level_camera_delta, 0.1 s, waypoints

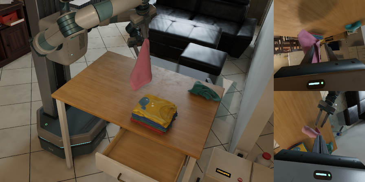R 92 586 1235, 18 92 36, 80 -35 49, 2. L 110 799 1342, 35 41 -84, 92 0 39, 46. Base. Camera 1728, 5 62 78, 100 -7 0

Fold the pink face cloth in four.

R500500500501499500498 L503513472500494500500 B499500500
